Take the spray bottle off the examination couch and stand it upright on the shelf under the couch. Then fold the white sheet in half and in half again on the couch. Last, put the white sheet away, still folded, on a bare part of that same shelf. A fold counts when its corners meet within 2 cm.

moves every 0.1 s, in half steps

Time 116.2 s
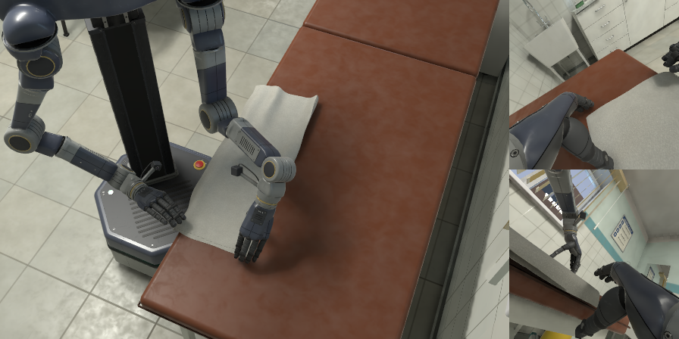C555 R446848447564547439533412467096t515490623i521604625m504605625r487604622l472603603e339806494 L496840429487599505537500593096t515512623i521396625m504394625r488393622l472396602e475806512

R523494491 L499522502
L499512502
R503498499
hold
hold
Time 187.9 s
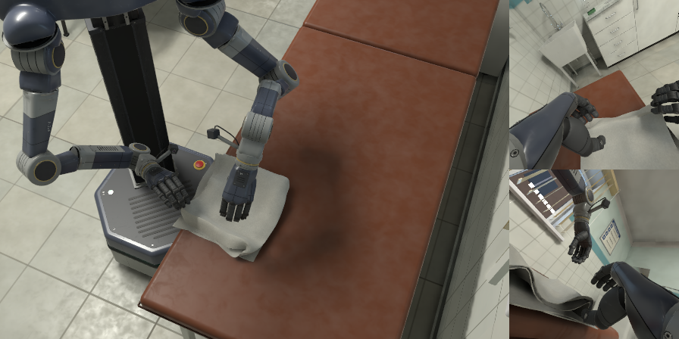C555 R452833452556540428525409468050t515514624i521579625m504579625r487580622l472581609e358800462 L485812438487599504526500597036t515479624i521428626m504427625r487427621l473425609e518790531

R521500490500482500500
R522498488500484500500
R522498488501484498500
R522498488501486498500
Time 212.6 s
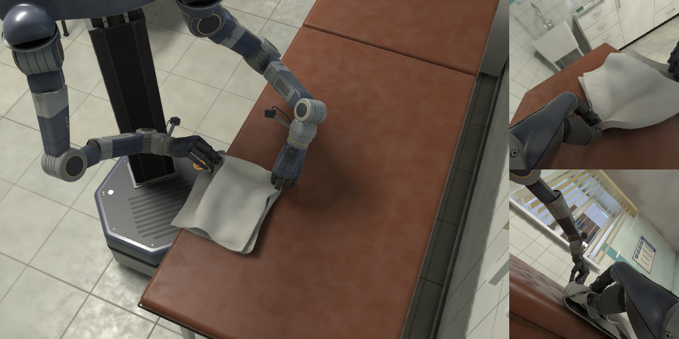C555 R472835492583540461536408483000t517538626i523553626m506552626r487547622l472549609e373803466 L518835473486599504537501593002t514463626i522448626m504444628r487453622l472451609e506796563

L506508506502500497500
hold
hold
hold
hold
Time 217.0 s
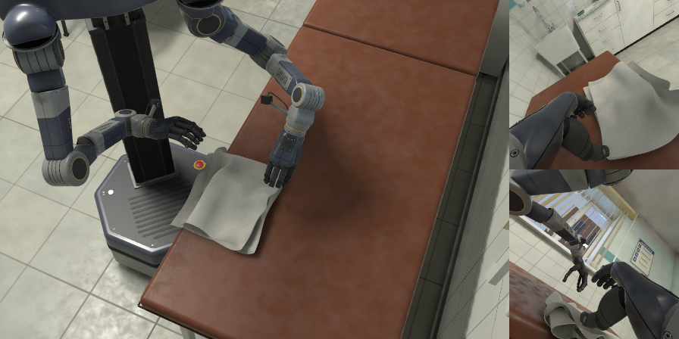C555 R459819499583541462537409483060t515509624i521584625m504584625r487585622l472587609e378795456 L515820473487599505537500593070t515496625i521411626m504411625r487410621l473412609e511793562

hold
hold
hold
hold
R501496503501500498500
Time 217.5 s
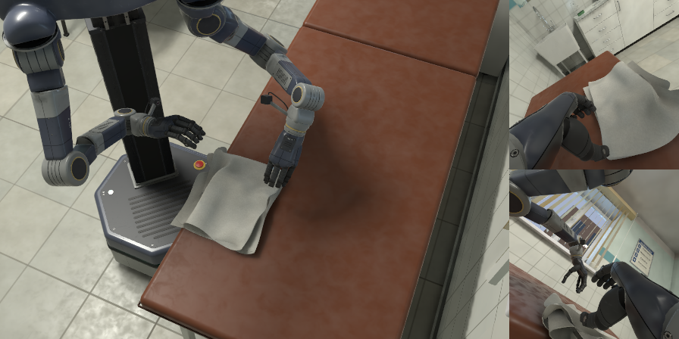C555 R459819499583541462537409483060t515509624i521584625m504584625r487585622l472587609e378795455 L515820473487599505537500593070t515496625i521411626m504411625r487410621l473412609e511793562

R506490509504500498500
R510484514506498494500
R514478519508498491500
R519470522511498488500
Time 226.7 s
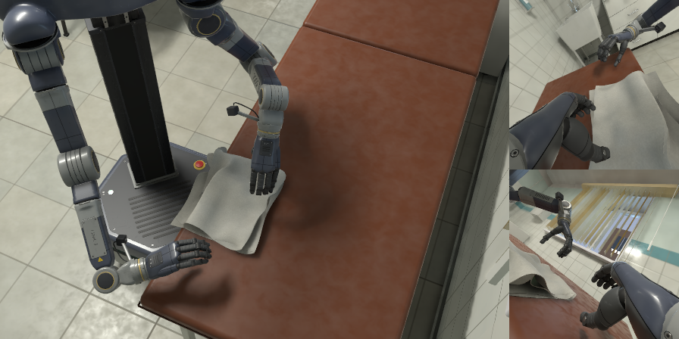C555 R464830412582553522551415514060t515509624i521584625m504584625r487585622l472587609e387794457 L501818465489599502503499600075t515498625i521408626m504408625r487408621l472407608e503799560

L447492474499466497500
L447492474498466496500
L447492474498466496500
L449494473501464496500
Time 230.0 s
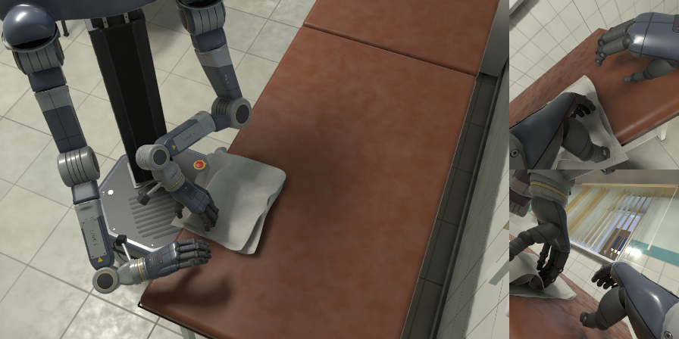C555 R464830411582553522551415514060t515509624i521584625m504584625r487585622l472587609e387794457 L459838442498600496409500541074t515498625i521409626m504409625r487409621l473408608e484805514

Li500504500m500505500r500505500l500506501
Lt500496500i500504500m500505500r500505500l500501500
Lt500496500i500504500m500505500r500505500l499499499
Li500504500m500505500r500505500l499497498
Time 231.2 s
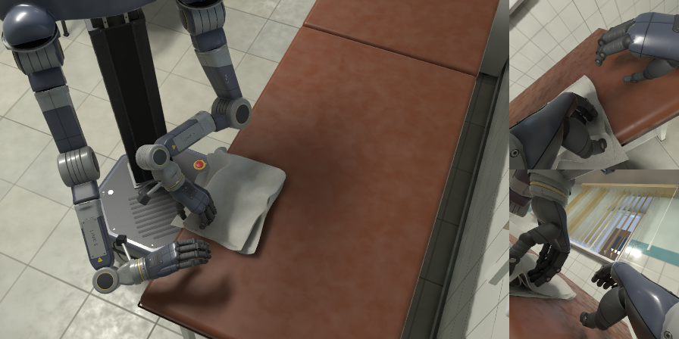C555 R464830411582553522551415514060t515509624i521584625m504584625r487585622l472587609e387794457 L459838442498600496409500541039t515483625i521428626m504429625r487429621l472410609e484805514

Lt500495500i500505500m500505500r500505500
Lt500495500i500506500m500505500r500505500
Lt500495500i500506500m500505500r500505500
Lt500495500i500506500m500505500r500505500
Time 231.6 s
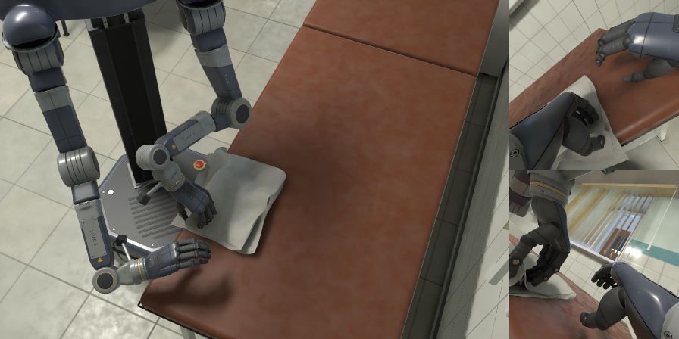C555 R464830411582553522551415514060t515509624i521584625m504584625r487585622l472587609e387794457 L459838442498600496409500541028t515478625i521434626m504434625r487434621l472410609e484805514

Lt500495500i500506500m500505500r500505500
Lt500495500i500506500m500505500r500505500
Lt500495500i500506500m500505500r500505500
Lt500495500i500506500m500505500r500505500
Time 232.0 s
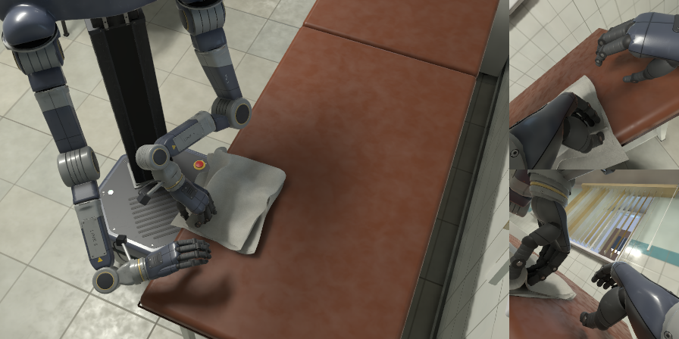C555 R464830411582553522551415514060t515509624i521584625m504584625r487585622l472587609e387794457 L459838442498600496409500541016t515472625i521442626m504441626r487440622l472410609e484805514

Lt500495500i500506500m500506500r500505500
Lt500494500i500507500m500506500r500505500
Lt500494499i500507499m500507499r500506500
Lt500493499i500506498m500507499r500506500
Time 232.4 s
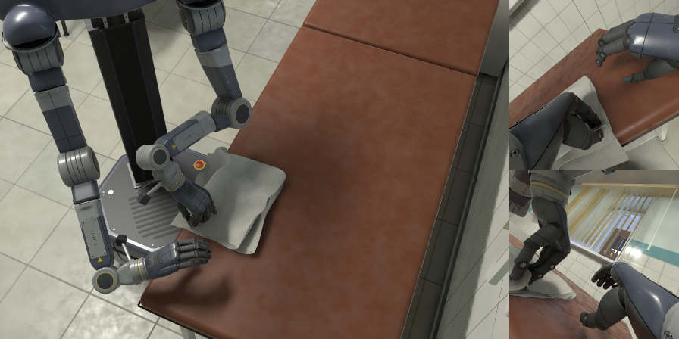C555 R464830411582553522551415514060t515509624i521584625m504584625r487585622l472587609e387794457 L459838442498600496409500541006t515468625i521448626m504446626r487446622l472410609e484805514

Lt500493499m500507499r500506499
Lt500491497i500505498m500503498r500505499
Lt502478492i499512496m501506496
Lt503466485i498518492m501510494l501501500
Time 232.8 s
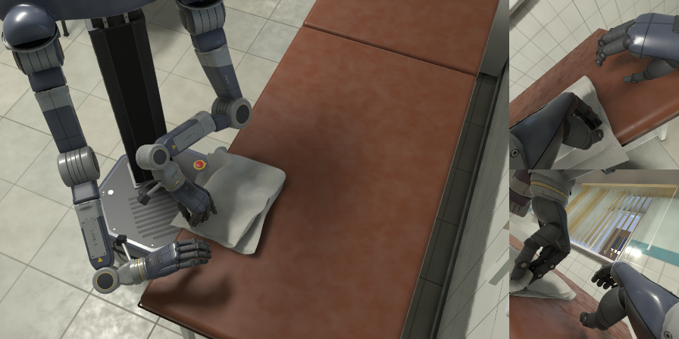C555 R464830411582553522551415514060t515509624i521584625m504584625r487585622l472587609e387794457 L459838442498600496409500541003t516467625i522450625m504449626r487451622l472410609e484805514

Lt504463483i497520491
Lr501505498l501501500
Ll500502501
L498502503m501510495
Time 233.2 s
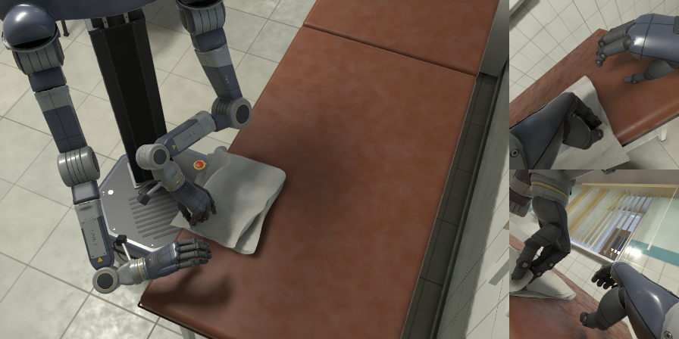C555 R464830411582553522551415514060t515509624i521584625m504584625r487585622l472587609e387794457 L459838442498600496409500541002t515467625i521451625m504450625r487452622l472411609e484805514

hold
Li497519490r501504498l501499500
Lr501504498
hold
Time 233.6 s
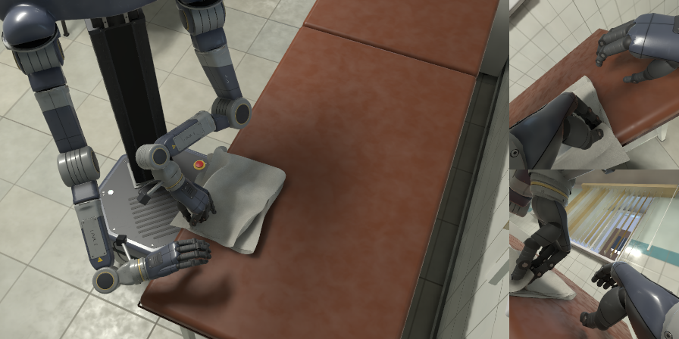C555 R464830411582553522551415514060t515509624i521584625m504584625r487585622l472587609e387794457 L459838442498600496409500541001t516466625i522451625m506450626r487452621l472412610e484805514

hold
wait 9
L496494502
L493486503
L493482503
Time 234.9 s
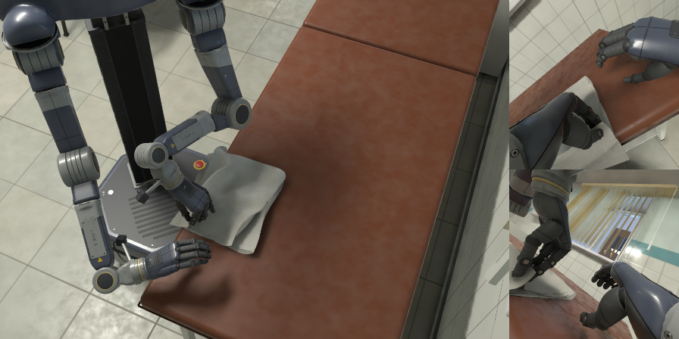C555 R464830411582553522551415514060t515509624i521584625m504584625r487585622l472587609e387794457 L458836442498600496409500541001t516466625i522450625m506450626r487452621l472412610e484805513

L495480504
L496480502
L496482502
hold
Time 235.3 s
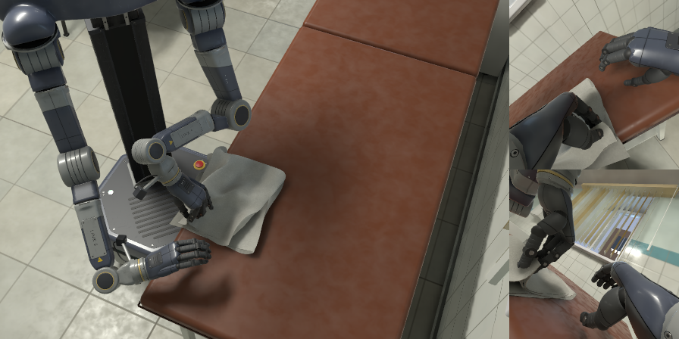C555 R464830411582553522551415514060t515509624i521584625m504584625r487585622l472587609e387794457 L457833442498600496409500541001t516466625i522450625m506450626r487452621l472412610e484804511

L499496502
L499498502
hold
L497498501
L491496499
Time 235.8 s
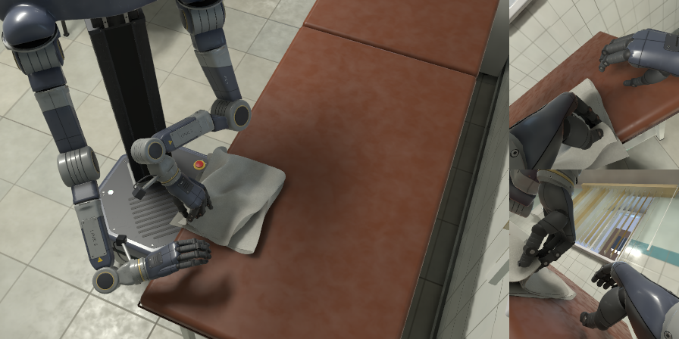C555 R464830411582553522551415514060t515509624i521584625m504584625r487585622l472587609e387794457 L457832442498600496409500541001t516466625i522450625m506450626r487452621l472412610e484804511

L482494495
L477496494500498500500
L477498494
L477500494
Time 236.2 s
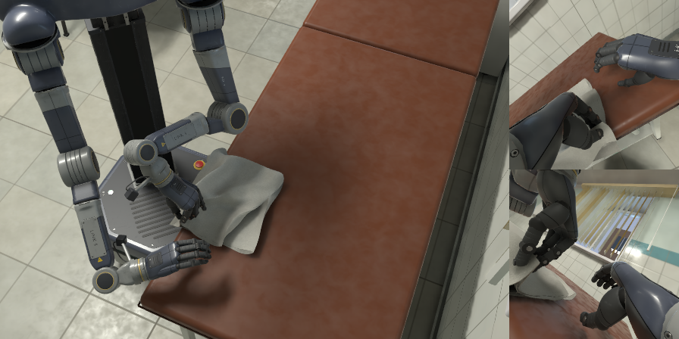C555 R464830411582553522551415514060t515509624i521584625m504584625r487585622l472587609e387794457 L452832440498600496409500540001t516466625i522450625m506450626r487452621l472412610e482802507

L478500497
L487500498
L496500499
L499498502
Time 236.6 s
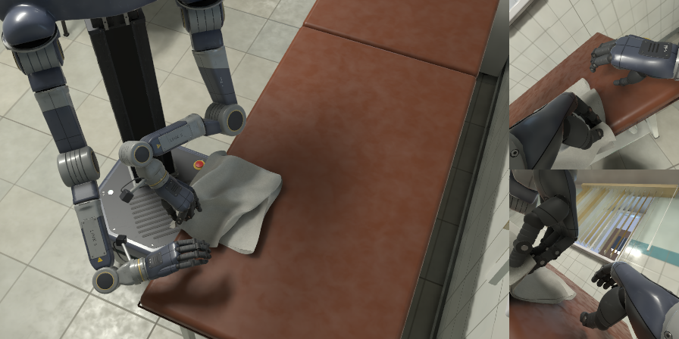C555 R464830411582553522551415514060t515509624i521584625m504584625r487585622l472587609e387794457 L449832440498600496409500540001t516466625i522450625m506450626r487452621l472412610e480802505

hold
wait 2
L502500501
hold
hold
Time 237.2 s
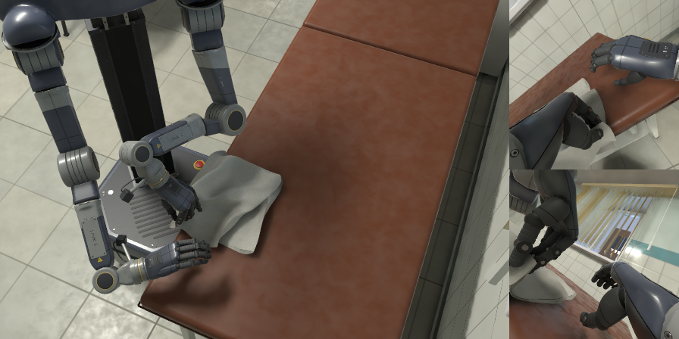C555 R464830411582553522551415514060t515509624i521584625m504584625r487585622l472587609e387794457 L450832440498600496409500540001t516466625i522450625m506450626r487453621l472412610e480802505

hold
L498506503
L498512503
L498514503
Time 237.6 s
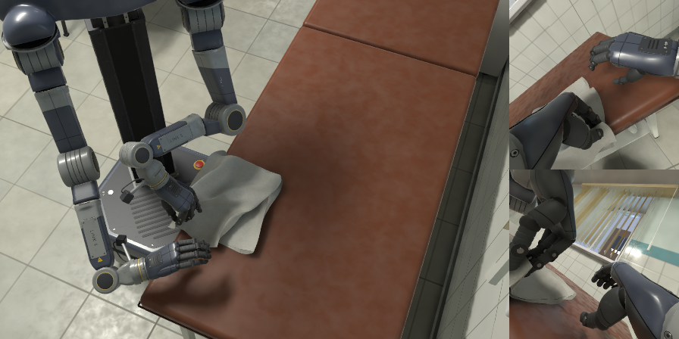C555 R464830411582553522551415514060t515509624i521584625m504584625r487585622l472587609e387794457 L449834440498600496409500540001t516466625i522450625m506450626r487453621l472412610e480802506

L498516503r501504498
L498516503
L499516504
hold
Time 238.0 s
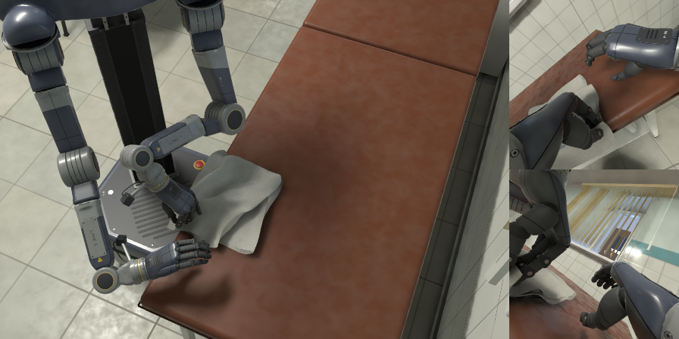C555 R464830411582553522551415514060t515509624i521584625m504584625r487585622l472587609e387794457 L449838441498600496409500541001t516466625i522450625m506450626r487453621l472412610e480803507

Li496520490
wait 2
L503500499t503468486i497516493m499506496r501500499
L504500498t500489495i499496500m498491500r498487502l501503500
L506498499t499514500i500476501m498477501r497471502
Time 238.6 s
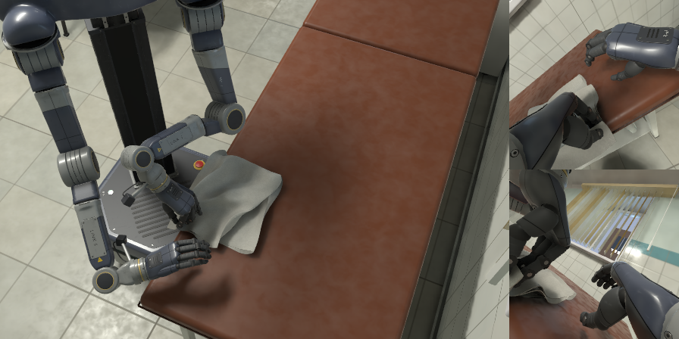C555 R464830411582553522551415514060t515509624i521584625m504584625r487585622l472587609e387794457 L449838440498600496409500540002t516465625i522448626m505447625r487449622l472413610e480803507

L504498501t499524500i500473500m499474501r499470502l500501500
L504498501t499527501i499478499m500482499r501480500l500498499e507498497
L504498501t500514500i499487499m500488499r502494499l500497499e508498496
L503496499t500504499r501495498
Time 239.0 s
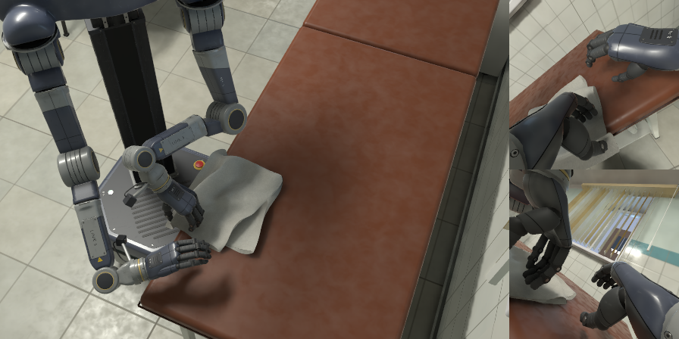C555 R464830411582553522551415514060t515509624i521584625m504584625r487585622l472587609e387794458 L451837440498600496409500540053t515489625i521421626m504421625r487421623l473418611e481803507

L503494499
L504492501r500497499
L504490501
L506490499
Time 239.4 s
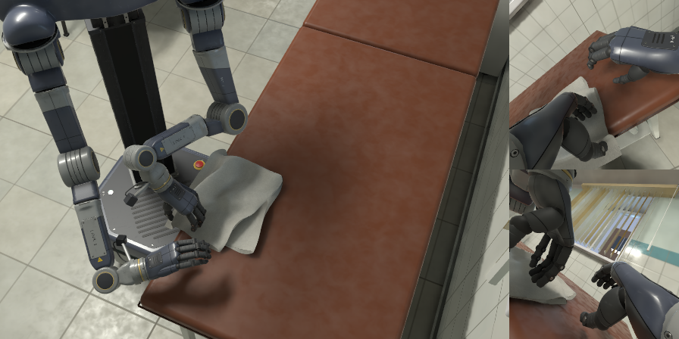C555 R464830411582553522551415514060t515509624i521584625m504584625r487585622l472587609e387795458 L451836439498600496409500540056t515489624i521418626m504418626r487417622l473418611e481803507

L506488499
L504486501
L504484501
L504482498t500500501
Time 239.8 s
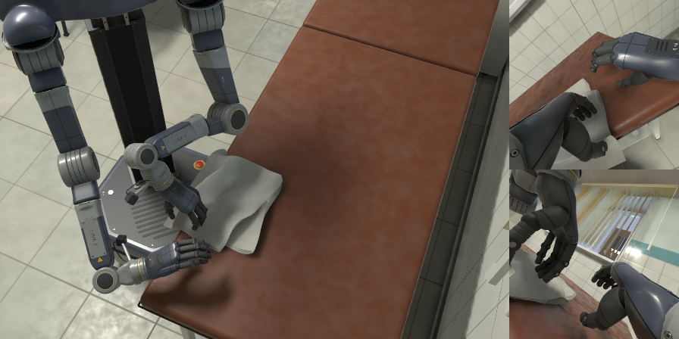C555 R464830411582553522551415514060t515509624i521584625m504584625r487585622l472587609e387795458 L452833439498600496409500540056t515489624i521418626m504418626r487417622l473418611e482802506

L504480498
L504478501
L504478501
L504476501
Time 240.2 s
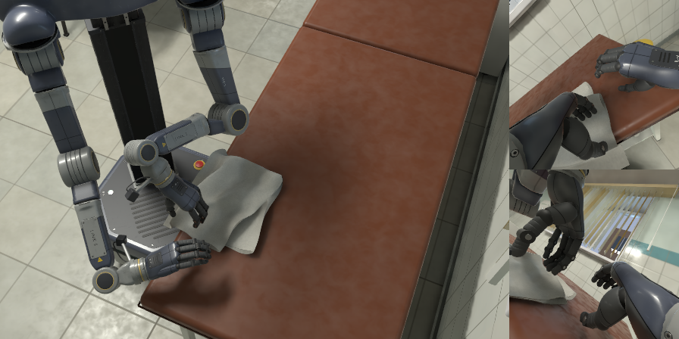C555 R464830411582553522551415514060t515509624i521584625m504584625r487585622l472587609e387795458 L454829439498600496408500540056t515489625i521418626m504418626r487417622l473418611e482801504

L503476499
L503484499
hold
hold
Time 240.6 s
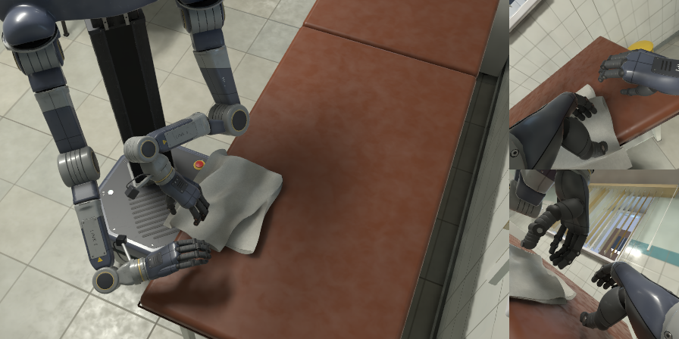C555 R464830411582553522551415514060t515509624i521584625m504584625r487585622l472587609e387795458 L454825438498600496409500540056t515489625i521418626m504418626r487417622l473418611e483800503

hold
R481494507500510500500t500495500i500505500m500505500r500505500l501502500 L503500502498502499500t500499500m500501500r500504500l499498498
R462486510501518498500 L506498502498504496500t501491499i500505499m500503499l499501498
R454482515499522497500m500504500 L508496503496504495500t500497500i500503500m500504500l500495498
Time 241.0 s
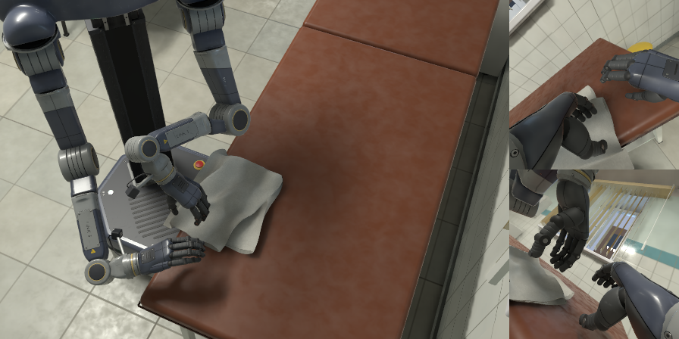C555 R459828412584552515552415509068t515505624i521589625m504588625r487590622l473589609e383801466 L455825438499600495409502542049t515484624i521420625m504420625r487421622l473419610e483801504

R448480516501528496500 L512498501497504493500t500492499i500505500m500504500l500501499
R441482520501532496500 L516500498497504493500t500501500i500501500m500501500
R439484526501534496500 L519498496498506496500
R439488534499534494500 L523498494498508496500t500503500i500499500
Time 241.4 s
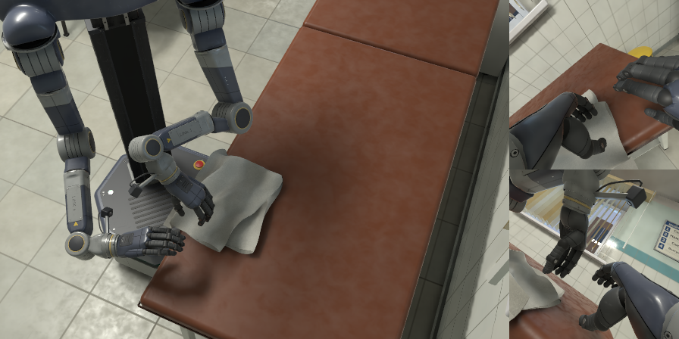C555 R446825416586550493550414496069t515505624i521589625m504589625r487590622l473589609e376810488 L459825437503600493411506546047t515484624i521422625m504422625r487421622l473419609e485801506

R441494545498534496500 L524500492499508497500e520498509
R444500551499534497500 L527500489498508499500
R445504552499534497500 L528500487500508500500
R449506555498534496500 L531500487500508500500
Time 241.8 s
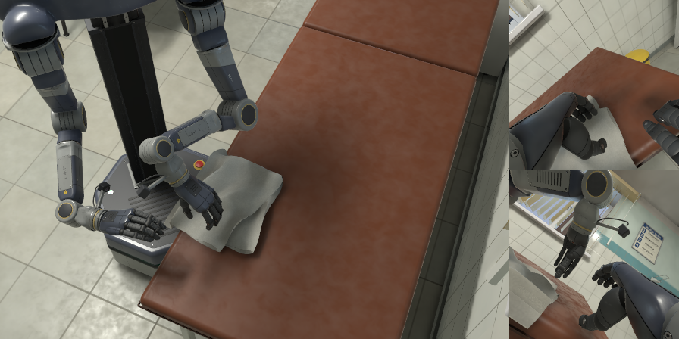C555 R434825426582548470546413484070t515505624i521589625m504589625r487590622l473589609e365811513 L465825434503600493414507551048t515485624i521422625m504421625r487421622l473419609e489801508

R457516560498534496500 L532502485499508502500
R467528563499532497500 L530504484501510503500
R482542565501530498500 L531504482501508503500
R495552564500528500500 L531504482501508503500
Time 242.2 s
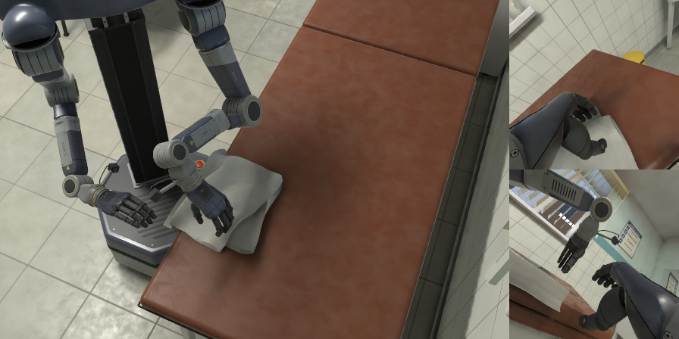C555 R427832439573547451539412473070t515505624i521589625m504589625r487590622l473589609e358804534 L472826430501600493418505557048t515485624i521422625m504421625r487421622l473419609e492801510

R505556561498526499500 L526506483501506503500
R509552554498522499500 L522506486502504504500
R511544544499514502500 L514506490502504504500
R514536533499508502500 L509506494
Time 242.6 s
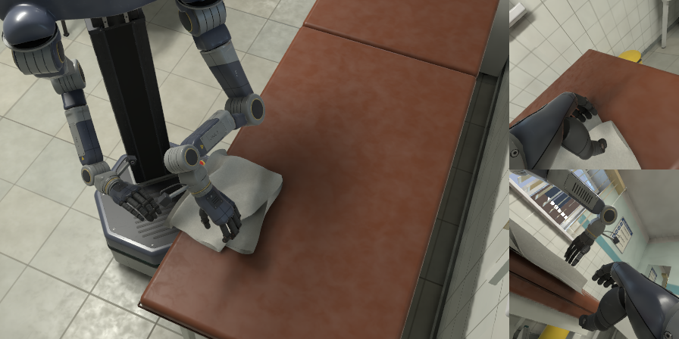C555 R429843450566547441535412469070t515505624i521589625m504589625r487590622l473589609e361800543 L476828427498600495420502560048t515485624i521422625m504421625r487421622l473419609e494800511

R513532528500506500500 L505508496502502501500
R512528525500506500500 L504508498503500502500
R509518516
L499500502
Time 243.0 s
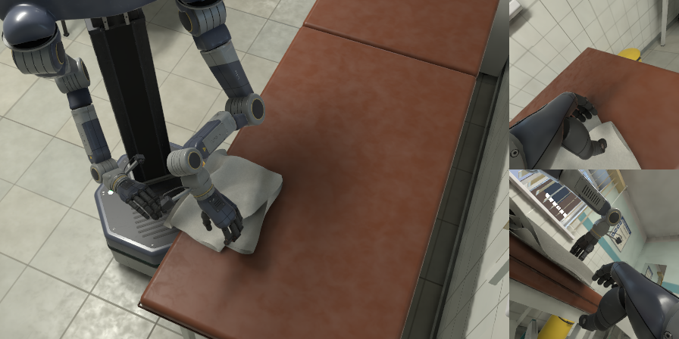C555 R431848454563547439534412467070t515505624i521589625m504589625r487590622l473589609e364799544 L477829427497600496420500560048t515485624i521422625m504421625r487421622l473419609e494800511

hold
hold
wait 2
R501494498498496499500t500508500i500492500m500492500r500494500l499491500 L500506500500502500500
R504488493498492496500t500512500i500487500m500488500r500489500l499487500 L501512498500504500500e507500504
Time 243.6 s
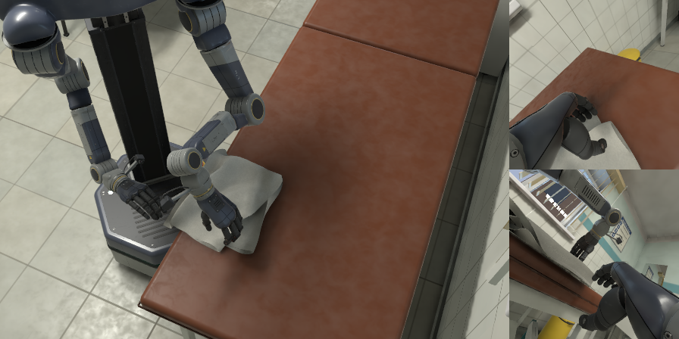C555 R432848453564547439534412468066t515506624i521587625m504587625r487589622l473586609e364800544 L477830427497600496420500560048t515485624i521422625m504421625r487421622l473419609e494800511

R506486492498490496500t500512500i500487500m500488500r500489500l499488500 L501514498500504500500e506500506
R507486493498490496500t500511500i500488500m500488500r500488500l500494500 L501512498500504500500e503502507
R509490494498492496500t500510500i500490500m500489500r500488500l500494500 L500514500e500502507
R508494491497494498500t500509500i500495500m500494500r500494499 L500514500
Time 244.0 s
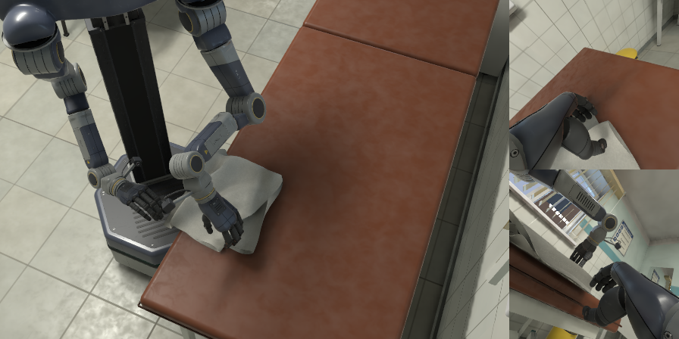C555 R434845452570544443534410472035t515521625i521571625m504571626r487573622l472573609e362801540 L477833426497600496422500563048t515485624i521422625m504421625r487421622l473419609e495801512

R510498492497494498500t500503500i500497500m500497500r500495499 L500512500
R510500492497496498500i500499500 L500512500
R511500495499498497500t500506498i500496499m500497499r500498500 L500512500
R511498495499498497500t500501500i499500500m500499500 L499512502
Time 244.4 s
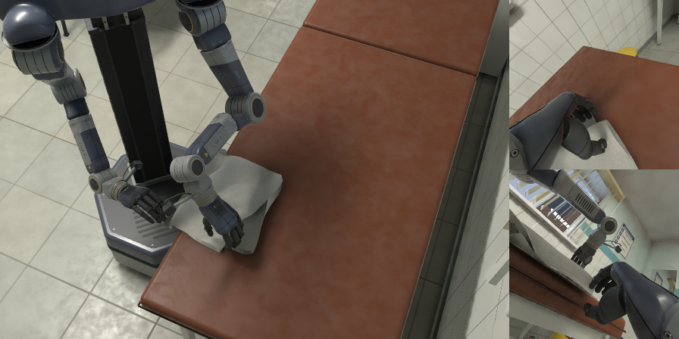C555 R436845450572542445533409475027t515526624i521567625m504567625r487568621l472570609e362803537 L477836426497600497422500562048t515485624i521422625m504421625r487421622l473419609e494801513

R512498493t500506499i500498500m500498500 L499510502
R512500493t500498501i500501501m500501501 L499510502
R511500495m500501500 L499510502
R511498495i500501500 L499510502
